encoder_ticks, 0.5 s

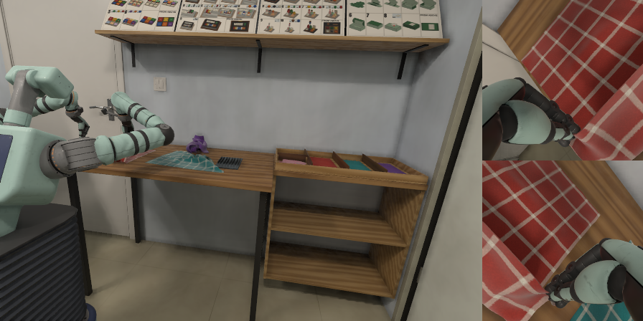R joints 108 59 -46 107 138 -139 121, 550 -126 900, -33 -1 -95, 95 2 -33, 0, tips 12 41 104, 19 41 105, 2 39 105. L joints 112 61 -52 107 135 -132 117, 552 125 899, -33 0 -94, -94 1 33, 0, tips 11 -42 104, 19 -40 105, 1 -41 107. Torso joints 51. Base. Camera -502 -850 1158, 95 13 -27, 15 -99 6
3278,2723,1522,3269,3616,470,3427,0,12,41,104,19,41,105,2,39,105,3319,2747,1458,3265,3587,552,3377,0,11,-42,104,19,-40,105,1,-41,107,51,0,0,2048

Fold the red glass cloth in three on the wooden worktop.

3312,2654,1451,3035,3664,458,3305,0,15,63,94,15,26,99,4,33,101,3336,2664,1411,3024,3655,505,3269,0,15,-61,95,16,-26,98,5,-31,101,51,0,0,2048
